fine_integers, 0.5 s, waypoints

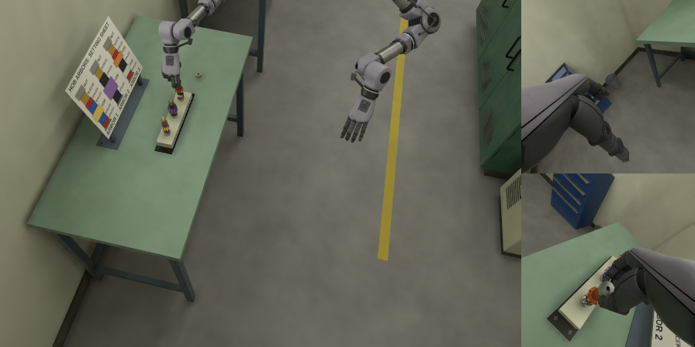R 462 -344 164, -1 0 -100, 87 49 -1, 23, tips 14 28 124, 22 67 125, 5 65 125, -12 41 58, -27 39 53. L 408 432 305, 0 0 -100, -100 0 0, 96, tips 15 12 123, 26 -105 124, 5 -106 125, -16 -106 122, -40 -102 103. Base. Camera 1473 570 1677, -45 -21 -87, -48 88 3
46246,-34380,16411,-15754,-27050,148,2257,1427,2826,12418,2223,6654,12485,500,6511,12515,-1155,4090,5809,-2736,3856,5322,40764,43169,30469,22215,-22206,7,9600,1504,1199,12309,2592,-10543,12443,500,-10620,12530,-1612,-10633,12168,-3973,-10203,10318,0,0,0

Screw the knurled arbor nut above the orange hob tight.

46407,-34382,16399,-27679,-14950,38,780,1727,4326,12018,2124,5977,12315,500,5836,12297,-1155,4190,5609,-2736,3956,5122,40790,43199,30499,22225,-22214,6,9600,1501,1195,12310,2592,-10540,12445,500,-10616,12531,-1611,-10632,12169,-3972,-10201,10319,0,-3,-1
